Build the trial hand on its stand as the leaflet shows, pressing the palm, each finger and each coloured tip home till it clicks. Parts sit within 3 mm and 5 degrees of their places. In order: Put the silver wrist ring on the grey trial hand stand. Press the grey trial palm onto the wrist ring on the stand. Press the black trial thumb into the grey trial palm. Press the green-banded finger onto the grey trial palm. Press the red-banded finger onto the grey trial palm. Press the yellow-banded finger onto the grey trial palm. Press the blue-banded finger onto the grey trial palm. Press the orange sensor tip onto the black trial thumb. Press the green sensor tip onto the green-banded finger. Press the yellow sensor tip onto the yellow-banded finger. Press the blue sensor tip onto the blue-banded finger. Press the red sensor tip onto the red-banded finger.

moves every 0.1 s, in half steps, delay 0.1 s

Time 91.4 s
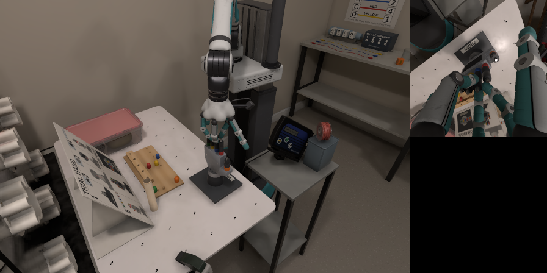C536 R505625420498600501423499437014t500485647i600467640m508511647r490513647l411471645e516514509

R501498504t500500499m500500499r500500499
R501498504t500500499i501500499m501501499r500501499l498499499
R501476504t500496499i502499498m504505499r497504499l496499498
R496450503498500500500t500490500i508498494m507509500r494507500l486496493
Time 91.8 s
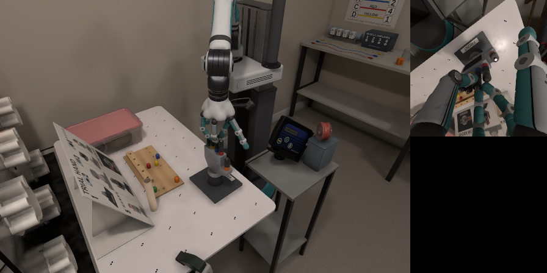C536 R505623420498600501423499437017t500483646i600467640m509513646r490515646l410471644e517514510

R481438506492502502500t500487500i510497492m508510500r493509500l486496492
R459448510486504503500t500489501i509497492m507509501r494508501l484495489
R435480513476504505500i506498494l489496491
R421516514467504507500i504499496l492497494
